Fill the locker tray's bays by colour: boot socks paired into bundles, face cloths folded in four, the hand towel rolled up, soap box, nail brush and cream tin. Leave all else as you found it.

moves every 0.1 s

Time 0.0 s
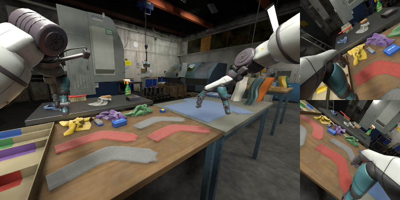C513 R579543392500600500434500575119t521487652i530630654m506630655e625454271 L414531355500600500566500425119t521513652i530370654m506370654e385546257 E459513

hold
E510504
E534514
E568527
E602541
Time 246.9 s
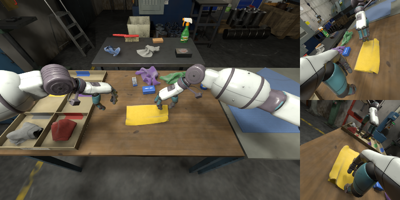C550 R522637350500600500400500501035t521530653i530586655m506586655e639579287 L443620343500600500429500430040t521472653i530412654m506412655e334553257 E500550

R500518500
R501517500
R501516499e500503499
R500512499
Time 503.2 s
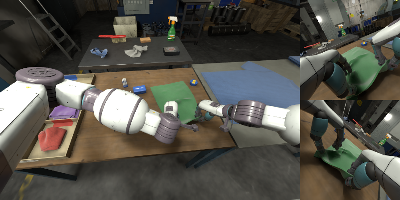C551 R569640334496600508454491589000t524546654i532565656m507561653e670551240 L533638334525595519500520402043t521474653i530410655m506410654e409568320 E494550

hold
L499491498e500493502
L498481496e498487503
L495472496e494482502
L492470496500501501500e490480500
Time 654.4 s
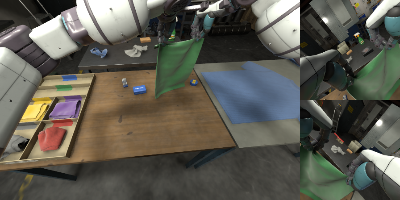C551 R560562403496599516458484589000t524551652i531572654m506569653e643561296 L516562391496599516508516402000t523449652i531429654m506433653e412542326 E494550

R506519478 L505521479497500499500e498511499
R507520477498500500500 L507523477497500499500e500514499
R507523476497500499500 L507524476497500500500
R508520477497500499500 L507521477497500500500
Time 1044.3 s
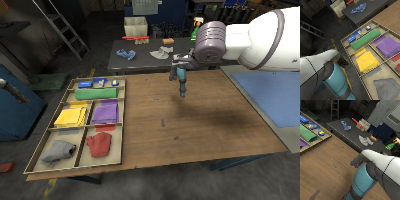C550 R533597354501599486482514597119t521486652i530627654m505630655e646524296 L362590313503595468508468406119t521514652i530371654m505370655e328534196 E494550

hold
hold
hold
hold
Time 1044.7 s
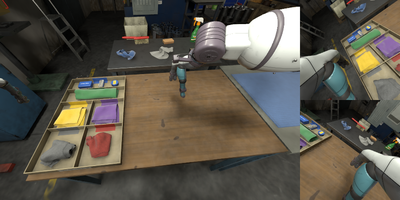C551 R533597354501599486482514597119t521486652i530627654m505630655e646524296 L362590313503595468508468406119t521514652i530371654m505370655e328534196 E494550

hold
hold
hold
hold
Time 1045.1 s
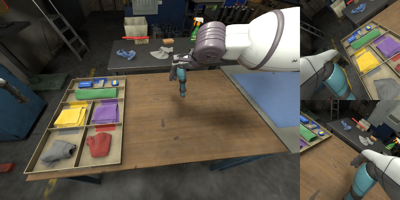C551 R533597354501599486482514597119t521486652i530627654m505630655e646524296 L362590313503595468508468406119t521514652i530371654m505370655e328534196 E494550

hold
hold
hold
hold
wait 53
done
